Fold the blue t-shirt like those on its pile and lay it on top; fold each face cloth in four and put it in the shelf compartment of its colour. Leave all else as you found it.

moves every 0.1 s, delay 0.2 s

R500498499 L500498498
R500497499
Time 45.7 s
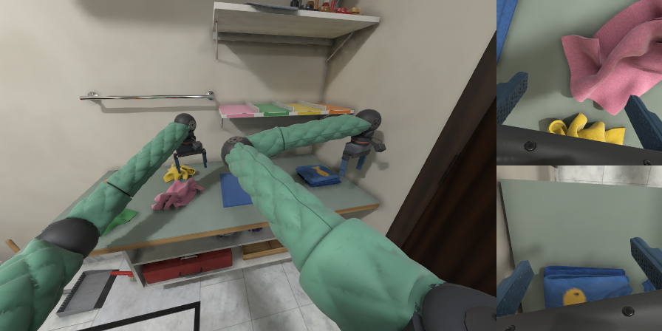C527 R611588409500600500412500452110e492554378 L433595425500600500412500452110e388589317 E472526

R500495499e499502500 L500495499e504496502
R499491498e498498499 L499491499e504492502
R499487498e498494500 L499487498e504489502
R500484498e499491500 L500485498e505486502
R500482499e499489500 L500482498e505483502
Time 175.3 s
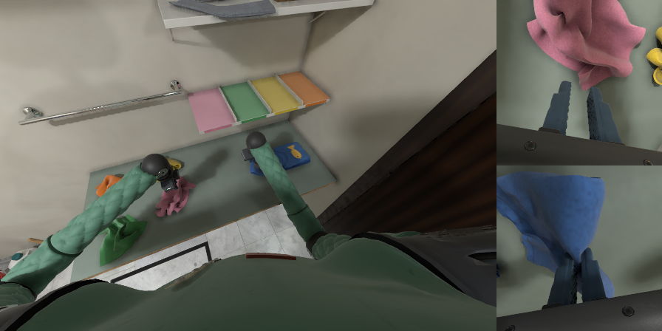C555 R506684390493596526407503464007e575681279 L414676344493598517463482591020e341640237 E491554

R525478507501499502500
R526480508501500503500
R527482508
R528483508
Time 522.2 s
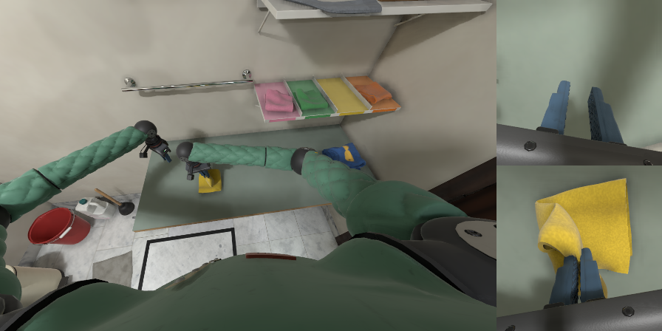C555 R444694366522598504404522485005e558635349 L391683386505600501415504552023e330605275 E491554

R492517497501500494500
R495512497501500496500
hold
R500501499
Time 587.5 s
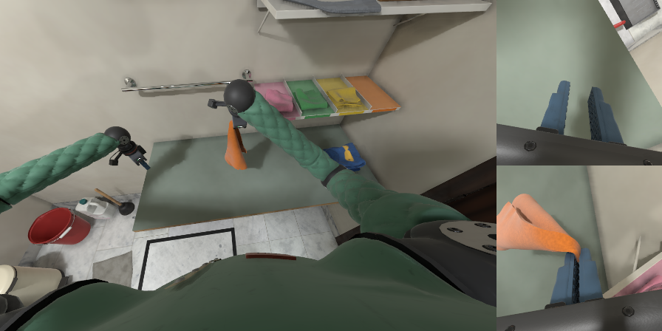C555 R490613386491584554488445583003e592645335 L369679372505600501425503566023e318593258 E491554

hold
hold
hold
hold
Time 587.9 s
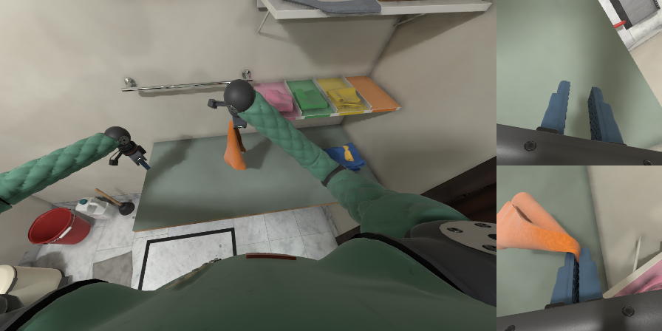C555 R490613386491584554488445583003e592645335 L369679372505600501425503566023e318593258 E491554

hold
hold
hold
hold
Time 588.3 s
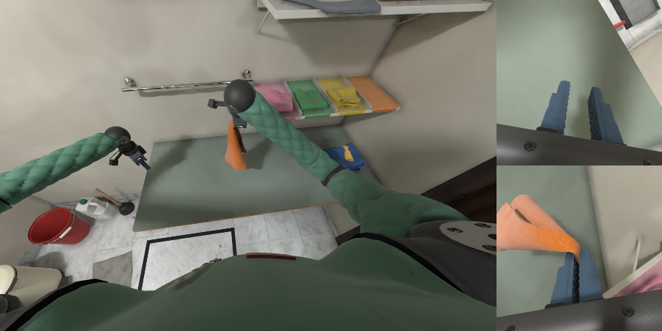C555 R490613386491584554488445583003e592645335 L369679372505600501425503566023e318593258 E491554

hold
hold
hold
hold
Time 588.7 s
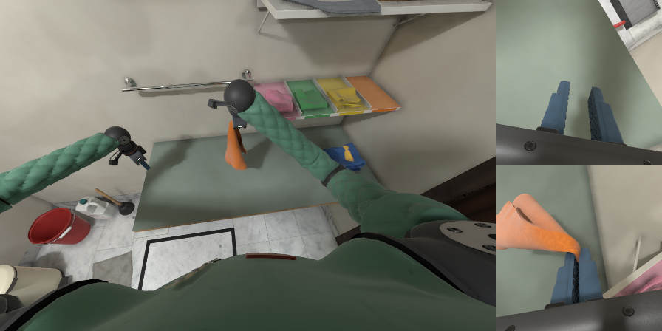C555 R490613386491584554488445583003e592645335 L369679372505600501425503566023e318593258 E491554

hold
hold
hold
hold
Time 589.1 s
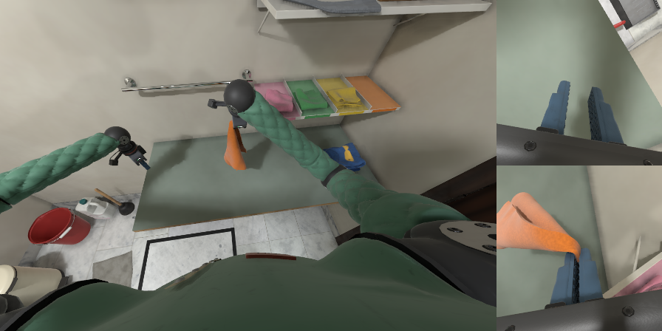C555 R490613386491584554488445583003e592645335 L369679372505600501425503566023e318593258 E491554

hold
hold
hold
hold
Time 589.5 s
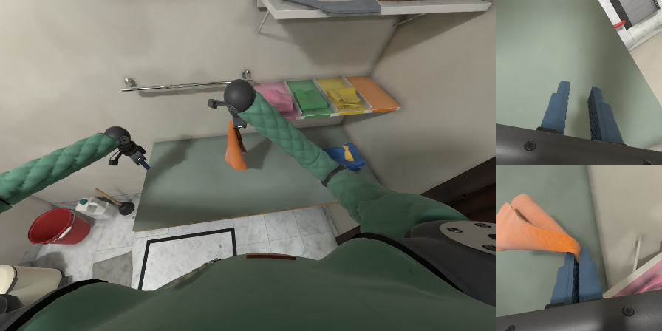C555 R490613386491584554488445583003e592645335 L369679372505600501425503566023e318593258 E491554

L507496500501503497514
L515494502501506495500
L522493503502509492500
L527493503502511490500
L529493503502512489500
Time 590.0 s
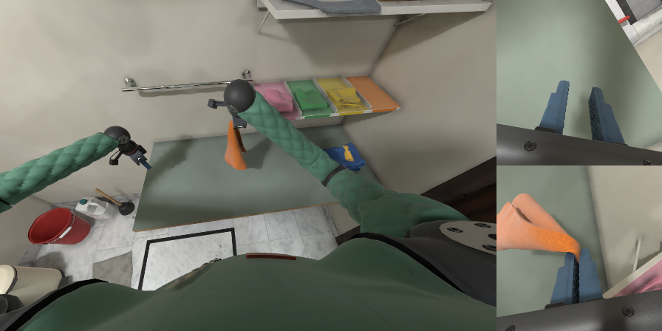C555 R490613386491584554488445583003e592645335 L373678373510599502429506570037e319594258 E491554

L531493503503513489500
L529492503503513489500
L530491502503512489500
L532491502503512488500
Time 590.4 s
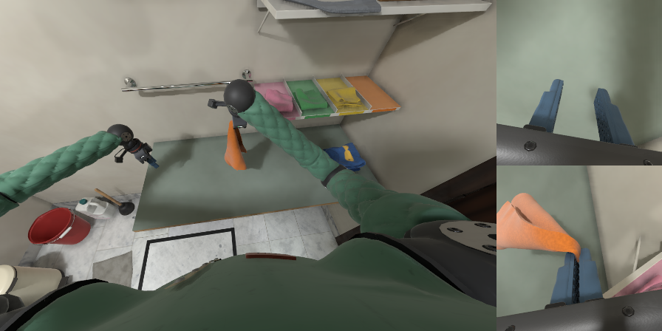C555 R490614386491584554488445583003e591645335 L384675374526597502444513582037e320596260 E491554

L532491502502512488500
L531491503503512488500
L531492503503511488500e510512514
L532492502503511487500e510512514
